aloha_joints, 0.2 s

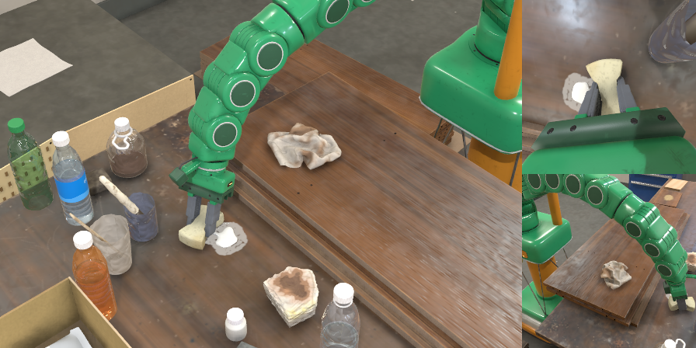R joints -68 23 -10 11 21 16 145, 126 863 18, -13 32 -94, 93 37 0, 30. Camera -768 1446 1138, 56 -47 -68, -65 -76 -2
[-1.185, 0.396, -0.179, 0.193, 0.360, 0.286, 2.530, 0.32]

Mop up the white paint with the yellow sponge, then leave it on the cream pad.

[-1.189, 0.397, -0.181, 0.193, 0.351, 0.287, 2.545, 0.25]
